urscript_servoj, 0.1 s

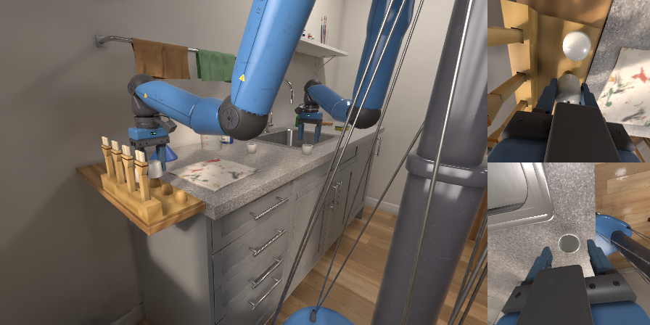R joints 32 0 111 0 -111 57, 371 -399 984, 0 0 -100, -100 -2 0, 70. L joints 9 14 92 0 -105 -8, 513 285 974, 0 0 -100, 2 -100 0, 45. Torso joints 829. Base. Camera -110 573 1199, 64 -70 -31, -74 -68 1
servoj([0.5611, -0.0084, 1.9422, -0.0002, -1.9348, 0.9929]) # right
rq_move(65) # right
servoj([0.1575, 0.2372, 1.6027, -0.0011, -1.8358, -0.1414]) # left
rq_move(132) # left
set_torso([0.829])
set_base([0.000, 0.000, 0.0000])

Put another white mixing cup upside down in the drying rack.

servoj([0.1549, 0.2410, 1.5915, -0.0005, -1.8286, -0.1388]) # left
rq_move(142) # left
set_base([0.000, 0.000, 0.0003])
